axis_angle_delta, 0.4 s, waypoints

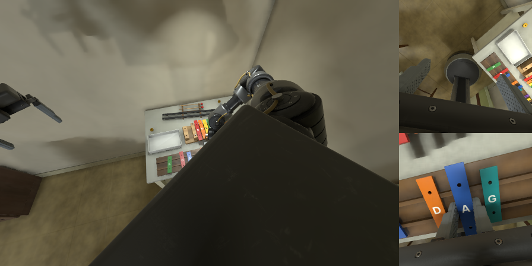R 271 -371 38, 0 0 -100, -57 -82 0, 24. L 590 102 503, 0 0 -100, 0 -100 0, 110. Base. Head -49 57. Camera 96 -53 819, 36 -41 -84, -75 -66 0

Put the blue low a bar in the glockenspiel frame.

right position: 0.1 -0.5 4.2; rotation: 0.99 -0.12 -0.06 0.3; gripper: 0.0
left position: 0.0 0.0 0.0
base: 0.0 0.0 0.0
head: 0.1 0.0
